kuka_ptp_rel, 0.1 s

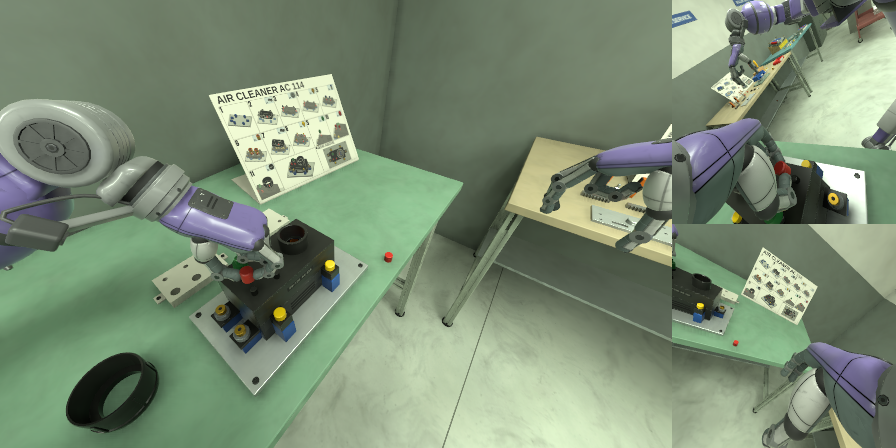R joints 113 91 -62 117 99 -71 1, 438 -348 1052, 0 0 -100, 90 44 0, 75, tips 15 2 124, 24 92 125, 6 91 125, -10 40 66. L joints 95 61 -52 127 105 -74 -23, 387 120 990, 0 -3 -100, -9 100 -3, 5, tips 18 -32 106, 18 -60 108, 6 -44 65, -10 -42 58. Torso joints 381. Base. Head 0 41. Camera 186 0 1268, 75 0 -66, 0 -100 0

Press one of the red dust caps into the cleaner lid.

R: GRIP(74.7)
L: PTP_REL {A1 -0.81, A2 0.00, A3 -0.17, A4 -0.17, A5 -0.01, A6 0.37, A7 -1.33}
L: GRIP(1.7)
